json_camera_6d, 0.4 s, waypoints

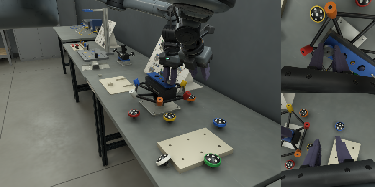R 213 -70 766, 38 55 74, 76 27 -59, 36. L 130 -57 961, 0 91 43, -76 -28 59, 25. Base. Camera 531, 0 -90 -43
{"right": {"position": [0.213, -0.070, 0.766], "rotation": [0.527, -0.788, 0.319, 0.762, 0.272, -0.587], "gripper": 0.036}, "left": {"position": [0.130, -0.057, 0.961], "rotation": [-0.653, 0.323, -0.685, -0.757, -0.276, 0.592], "gripper": 0.025}, "base": [0.000, 0.000, 0.000]}

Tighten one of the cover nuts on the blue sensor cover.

{"right": {"position": [0.212, -0.070, 0.766], "rotation": [0.522, -0.790, 0.322, 0.766, 0.268, -0.584], "gripper": 0.036}, "left": {"position": [0.131, -0.058, 0.960], "rotation": [-0.843, 0.230, -0.486, -0.538, -0.358, 0.763], "gripper": 0.000}, "base": [0.000, 0.000, 0.000]}
